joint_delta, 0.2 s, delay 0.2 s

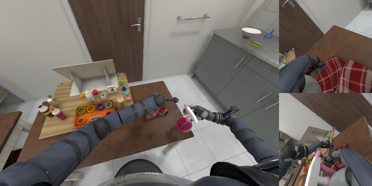R joints -13 50 0 79 141 -75 -14, 377 -322 161, -25 97 -3, 96 24 -13, 47, tips 15 17 124, 24 77 125, 6 81 125, -10 43 56, -22 42 51. L joints 44 -9 -72 70 5 -80 69, 522 -153 77, -1 0 -100, -100 5 1, 75, tips 15 -2 125, 21 -92 126, 4 -92 125, -13 -93 121, -27 -94 108. Torso joints 744. Base. Camera 127 -7 701, 63 -6 -77, -9 -100 0

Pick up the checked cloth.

R500500500500500500500485t505528493i497479495m500492498r500500500l500500500 L502496492486498506514501t500500500i500500500m500501500r500501500l500500500
